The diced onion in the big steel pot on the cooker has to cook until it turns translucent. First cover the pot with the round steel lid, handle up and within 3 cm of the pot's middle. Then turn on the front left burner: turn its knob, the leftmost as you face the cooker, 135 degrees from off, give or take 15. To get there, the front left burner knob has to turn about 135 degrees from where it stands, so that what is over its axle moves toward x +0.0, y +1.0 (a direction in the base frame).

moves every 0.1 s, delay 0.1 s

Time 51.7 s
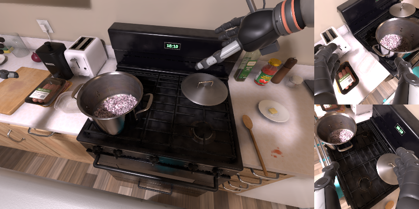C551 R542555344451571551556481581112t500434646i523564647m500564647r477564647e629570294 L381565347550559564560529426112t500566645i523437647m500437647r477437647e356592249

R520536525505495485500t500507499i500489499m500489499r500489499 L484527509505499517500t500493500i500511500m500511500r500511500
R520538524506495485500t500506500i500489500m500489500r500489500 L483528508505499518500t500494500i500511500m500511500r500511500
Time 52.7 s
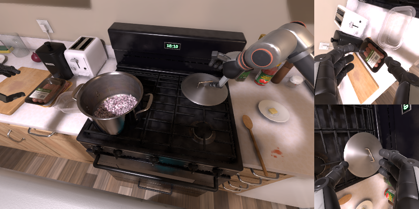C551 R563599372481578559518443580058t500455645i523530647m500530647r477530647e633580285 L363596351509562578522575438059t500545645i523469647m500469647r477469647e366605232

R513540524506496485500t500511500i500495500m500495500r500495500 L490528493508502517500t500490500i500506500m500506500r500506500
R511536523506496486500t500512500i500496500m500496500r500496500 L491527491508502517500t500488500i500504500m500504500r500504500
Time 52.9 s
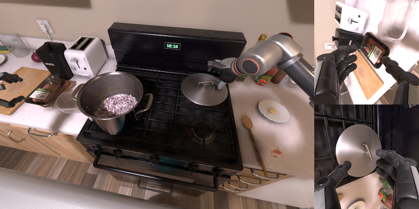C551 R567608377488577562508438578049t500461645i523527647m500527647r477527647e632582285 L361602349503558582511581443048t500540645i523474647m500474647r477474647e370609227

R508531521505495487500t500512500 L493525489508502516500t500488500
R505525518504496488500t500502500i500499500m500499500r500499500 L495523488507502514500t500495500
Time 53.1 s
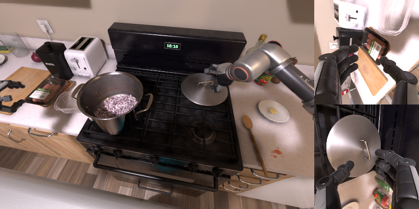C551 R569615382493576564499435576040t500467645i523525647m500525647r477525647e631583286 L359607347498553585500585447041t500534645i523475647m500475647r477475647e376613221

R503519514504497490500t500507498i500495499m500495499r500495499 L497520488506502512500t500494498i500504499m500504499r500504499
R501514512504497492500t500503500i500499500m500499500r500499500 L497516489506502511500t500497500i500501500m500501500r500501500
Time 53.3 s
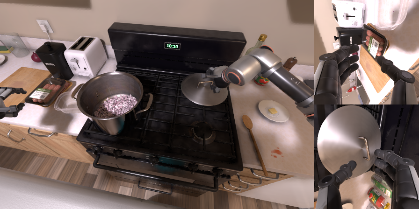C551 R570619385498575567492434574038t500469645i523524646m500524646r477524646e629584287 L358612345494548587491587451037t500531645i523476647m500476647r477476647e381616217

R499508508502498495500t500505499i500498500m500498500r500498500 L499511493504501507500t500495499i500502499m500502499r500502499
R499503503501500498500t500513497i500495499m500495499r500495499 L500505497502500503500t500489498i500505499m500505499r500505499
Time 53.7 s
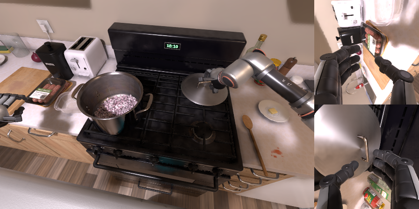C551 R569621387500573568487432573025t500477643i523520646m500520646r477520646e628585288 L358615343492544589484588455026t500524644i523480646m500480646r477480646e385618213

Rt500497502i500501501m500501501r500501501 Lt500502501
R501504505t500503501i500496501m500496501r500496501 L499504497501500502500
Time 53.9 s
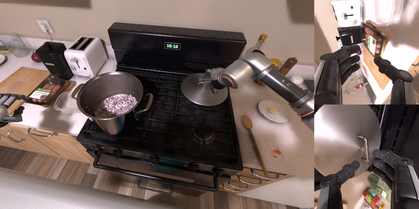C551 R569621387500573568487432573030t500475644i523523646m500523646r477523646e628585288 L358615343492544589484588455030t500525644i523477646m500477646r477477646e385618213

R501511512i500496500m500496500r500496500 L499510491504501507500
R500517517500499500500t500505500i500496500m500496500r500496500 L501516485506502511500
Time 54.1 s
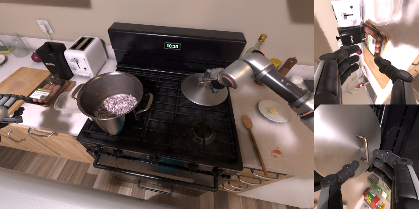C551 R570624390500573568487433573025t500477645i523520647m500520647r477520647e627585289 L358617341490542590480588457031t500526645i523477646m500477646r477477646e388618210

R499519518t500503499i500498499m500498499r500498499 L502519481507502514500
R500517516t500508497i500495498m500495498r500495498e488509505 L504521477508501516500
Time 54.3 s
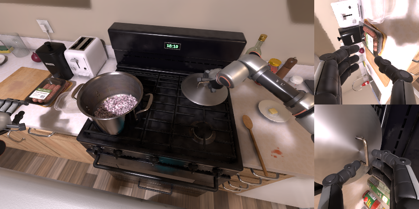C551 R570628394500573568487433573022t500479645i523518647m500518647r477518647e624587291 L358621337488536592470587462031t500526645i523477646m500477646r477477646e393619205

R500514514t500502500i500499500m500499500r500499500 L507522475508501517500
R501511511t500507498i500496499m500496499r500496499 L510521473508502517500
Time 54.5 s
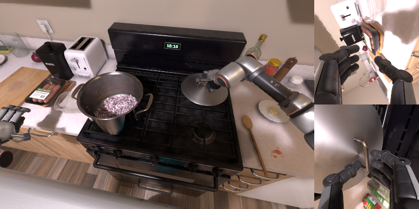C551 R570631397500573568487433573016t500482643i523516646m500516646r477516646e621589292 L359625332484529594458585467031t500526645i523477646m500477646r477477646e401620198

R500509508t500501502i500497501m500497501r500497501 L512521472508502517500
R500506505t500502502 L515521472508501517500
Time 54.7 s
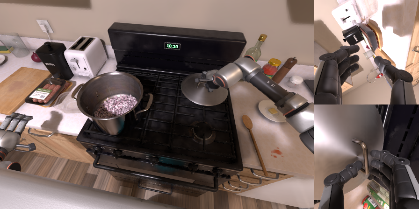C551 R570633399500573568487433573013t500484643i523515646m500515646r477515646e620589293 L362630326482521596447580473031t500526645i523477646m500477646r477477646e407617191

Rt500502502i500497501m500497501r500497501 L518521472507501517500
Rt500504500i500496500m500496500r500496500 L522522473506502518500
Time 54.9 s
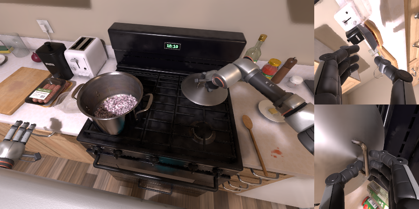C551 R570634400500573568487433573012t500484645i523513647m500513647r477513647e620589293 L366634319481514597437574477031t500526645i523477646m500477646r477477646e413615186

Rt500506500i500495500m500495500r500495500 L526523473506502518500
Rt500506500i500495500m500495500r500495500 L529524474505503518500
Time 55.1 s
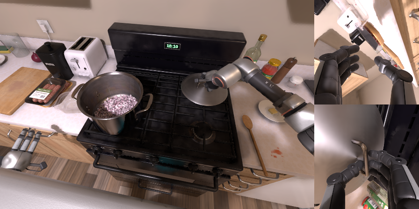C551 R570634400500573568487432573008t500486645i523511647m500511647r477511647e620589293 L372639314480507598427565481031t500526645i523477646m500477646r477477646e418613182

Rt500500499i500495500m500499500r500495500 L533525476504504518500
Rt500507497i500497499m500497499r500497499 L536527479503505517500
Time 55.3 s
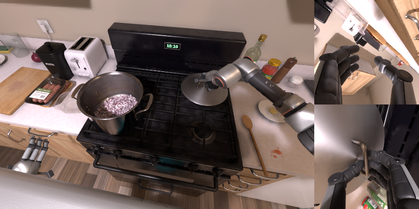C551 R570634400500573568487432572007t500486646i523510647m500511647r477510647e620589293 L379644308482502598418555484031t500526645i523477646m500477646r477477646e422611179

Rt500516492i500493496m500492496r500493496 L538528481503505517500
R500499500t500525487i500489494m500488494r500489494 L540528484502507517500e506498496
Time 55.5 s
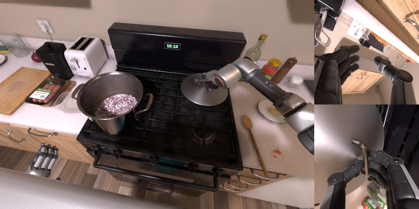C551 R570634400500573568487432573005t500487645i523509647m500510647r477510647e620589293 L387650304486498599411544488031t500526645i523477646m500477646r477477646e426611178

R500495500t500524487i500489494m500488494r500488494 L541527486501508516500e502499498
R500488500i500489495m500488495 L539526488500509515500e501500500
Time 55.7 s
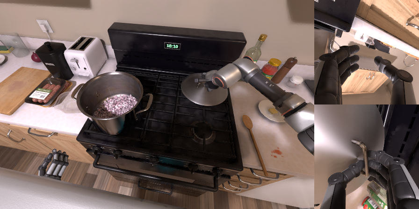C551 R570633399500573568487433573004t500488645i523509646m500509646r477509646e620589293 L397656301492496600406532493031t500526645i523477646m500477646r477477646e427610177

R499480500 L535525489499509514500e499502502
R500475499 L530522491499508511500e497502502
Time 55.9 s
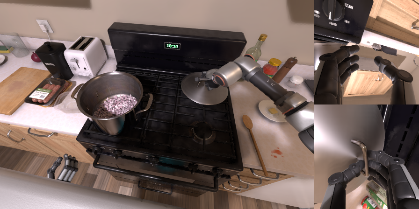C551 R569630400500573568487432573004t500488645i523508646m500509646r477509646e620587293 L405661298498496600402522499031t500526645i523477646m500477646r477477646e428611177

R500470499 L525518493499508509500
R500475499 L517512496499506506500
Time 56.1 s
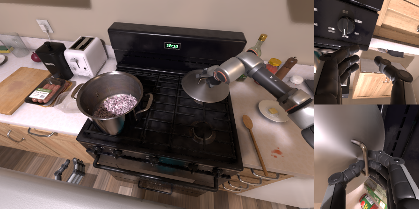C551 R569624399500573568487432573004t500488645i523508646m500509646r477509646e621585294 L411665297504497600401515504031t500526645i523477646m500477646r477477646e427611178

L507506498500503503500
hold
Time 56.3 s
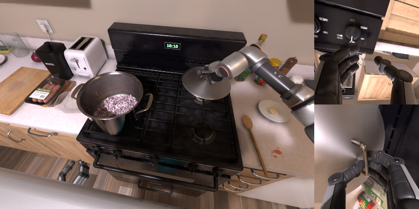C551 R570621399500573568487432573004t500488645i523508646m500509646r477509646e622584294 L413667296506497600401512507031t500526645i523477646m500477646r477477646e427611178

hold
R499496499 L500501500
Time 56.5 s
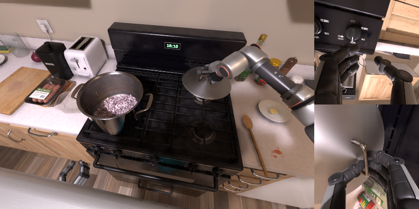C551 R570621399500573568487433573004t500488645i523508646m500509646r477509646e621584294 L413667296507497600401512507031t500526645i523477646m500477646r477477646e426611178

R498483498500496500500 L505506498499502502500
R495469497500493500500 L511511496499504505500
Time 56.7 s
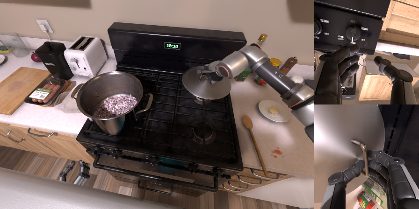C551 R569619399498573568485433572004t500488645i523509646m500509646r477509646e622582294 L414668296508498600401511508031t500526645i523477646m500477646r477477646e426612178

R489459495501490500500 L513512495499505506500
R481456492501489500500 L513512495499505506500
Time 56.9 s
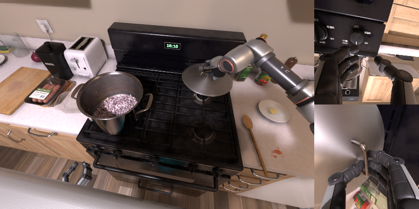C551 R567610398493573568480432571004t500488645i523509646m500509646r477509646e623579295 L417671295512499599401506512031t500526645i523477646m500477646r477477646e426612179

R473457489500489500500 L511510496500504505500
R466462487500489500500e494488509 L509508497500504504500
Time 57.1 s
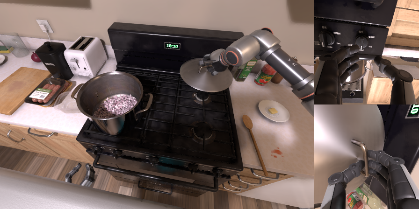C551 R561601396488573567474432569004t500488645i523509646m500509646r477509646e623575296 L420673294515499599401502515031t500526645i523477646m500477646r477477646e426613179

R461467485500490500500 L505505498
R458472484500490500500 L501502499
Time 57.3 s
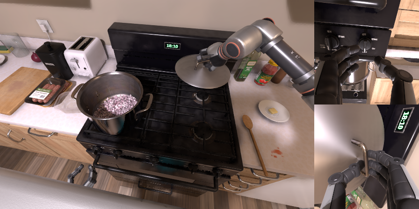C551 R553594393483573566469432566004t500488645i523509646m500509646r477509646e621573298 L421674294517500599401501517031t500526645i523477646m500477646r477477646e425613180

R456475483500491500500
R454479482500492500500
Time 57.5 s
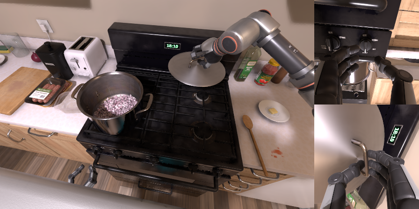C551 R543589389478573565464432564004t500488645i523509646m500509646r477509646e618571301 L421674294517500599401501517031t500526645i523477646m500477646r477477646e425613180

R454482482500492500500
R453486481500493500500e478495514
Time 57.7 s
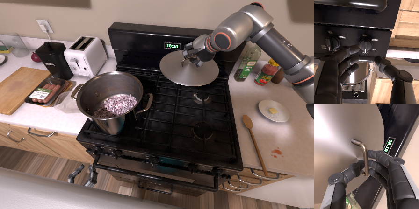C551 R533585385474573564460432562004t500488645i523509646m500509646r477509646e614569304 L421674294517500599401501517031t500526645i523477646m500477646r477477646e425613180

R452488481500493500500e475498514
R451490481500493500500
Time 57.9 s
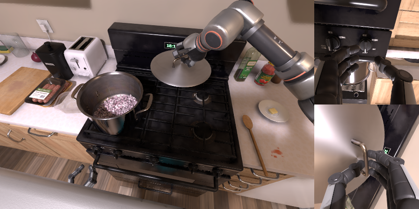C551 R523583381471573562457432559004t500488645i523509646m500509646r477509646e608568307 L421674294517500599401501517031t500526645i523477646m500477646r477477646e425613180

R452493481500494500500
R451494481500494500500
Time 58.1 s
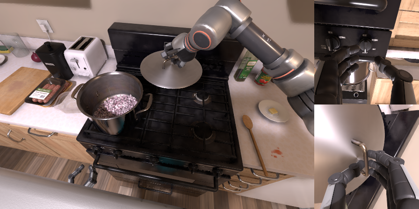C551 R512581377469573561454432557004t500488645i523509646m500509646r477509646e602567310 L421674294517500599401501517031t500526645i523477646m500477646r477477646e425613180

R451495481500494500500
R451498481500494500500e468501510
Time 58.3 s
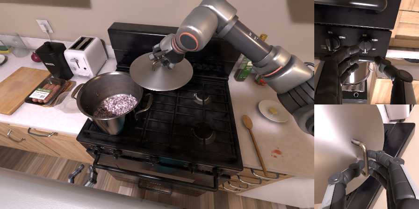C551 R501581373466573559451432555004t500488645i523509646m500509646r477509646e595566313 L421674294517500599401501517031t500526645i523477646m500477646r477477646e425613180

R451500481500494501500
R452502481500494501500
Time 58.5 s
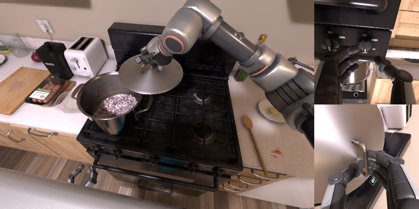C551 R490581368463573558449432553004t500488645i523509646m500509646r477509646e588567315 L421675294517500599401501517031t500526645i523477646m500477646r477477646e425613180

R452503481500494500500
R452505480500494500500
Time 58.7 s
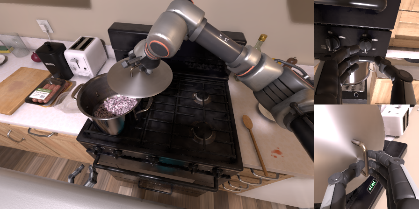C551 R480582364461573556447432551004t500488645i523509646m500509646r477509646e580566316 L421675294517500599401501517031t500526645i523477646m500477646r477477646e425613180

R454507481501495500500e463503503
R457510483501495500500e466505501
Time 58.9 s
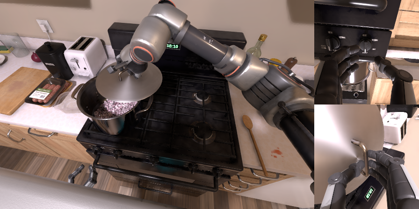C551 R469584360459573555445432548004t500488645i523509646m500509646r477509646e572566317 L421674294517500599401501517031t500526645i523477646m500477646r477477646e425613180

R463512485500495500500e471507499
R470513487500496501500e477507498
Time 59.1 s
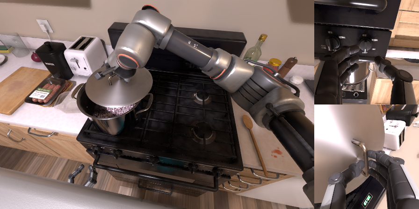C551 R461587357457573553443432546004t500488645i523509646m500509646r477509646e566568317 L421674294517500599401501517031t500526645i523477646m500477646r477477646e425613180

R478514491500497501500
R486515494500497500500e492500500
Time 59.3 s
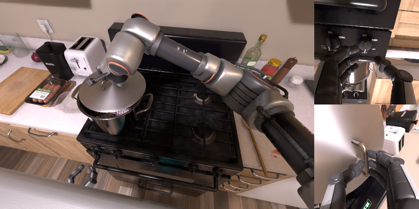C551 R455590355455573552442432545004t500488645i523509646m500509646r477509646e562569316 L421675294517500599401501517031t500526645i523477646m500477646r477477646e425613180

R493514496e498496501
R498509498e501496501
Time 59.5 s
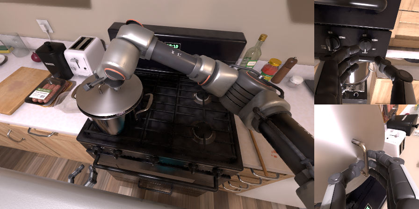C551 R453593354455573551441432544004t500488645i523508646m500509646r477509646e561568316 L421674294517500599401501517031t500526645i523477646m500477646r477477646e425613180

R500504499e502499500
Re501500500
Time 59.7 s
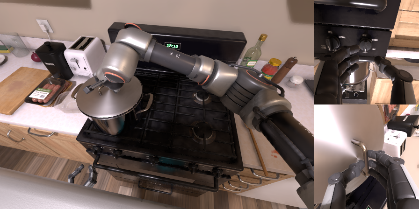C551 R453595354455573552441432544004t500488645i523509646m500509646r477509646e561568316 L421674294517500599401501517031t500526645i523477646m500477646r477477646e425613180

hold
hold
